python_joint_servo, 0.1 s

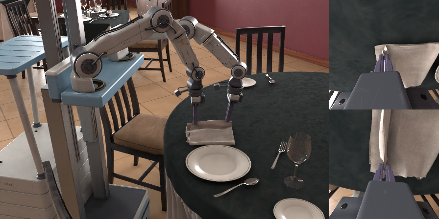R joints -36 61 93 0 26 22, 654 87 44, 0 0 -100, 24 -97 0, 7. L joints -4 74 60 3 56 16, 798 133 47, -17 -4 -99, 24 -97 0, 2. Torso joints 766. Camera 914 -1396 839, -24 87 -44, 97 25 -4
right.servo_j([-0.628, 1.063, 1.630, -0.001, 0.450, 0.389])
right.gripper.move(0.007)
left.servo_j([-0.077, 1.290, 1.046, 0.060, 0.971, 0.281])
left.gripper.move(0.002)
torso.move(0.766)

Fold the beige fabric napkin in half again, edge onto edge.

right.servo_j([-0.632, 1.085, 1.617, 0.000, 0.441, 0.392])
right.gripper.move(0.006)
left.servo_j([-0.075, 1.309, 1.033, 0.059, 0.965, 0.278])
left.gripper.move(0.004)
